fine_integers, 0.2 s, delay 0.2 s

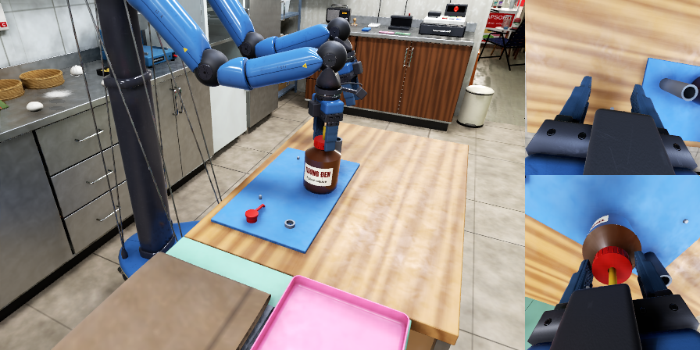R 634 -188 155, 1 0 -100, -57 82 0, 64. L 678 111 184, 34 -6 -94, -18 -98 0, 60. Base. Camera 764 -1118 578, -27 82 -50, 95 32 1
63441,-18800,15450,-9358,29893,-25,6369,67762,11055,18366,30472,-2699,5430,6046,0,0,0

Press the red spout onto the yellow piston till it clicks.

63363,-19047,17929,-10449,29682,-451,6369,67798,11042,18309,30473,-2699,5424,6046,-2,5,2
